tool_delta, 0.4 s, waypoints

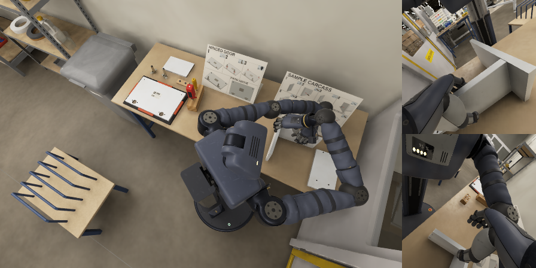R 310 975 418, 0 100 1, -92 0 38, 68, tips 15 6 125, 21 88 125, 4 88 125, -13 89 122, -28 91 109. L 457 1195 483, -13 99 3, 50 4 86, 49, tips 15 -15 124, 21 -79 125, 4 -79 125, -12 -77 122, -28 -80 109. Base. Camera 1282, -10 91 40, 99 11 0

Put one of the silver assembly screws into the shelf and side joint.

R500500500500500500499t500500500i500500500m500500500l500500500 L501500494500500500501t501500500i500500500m500499500r500498500l500498499 B500500500
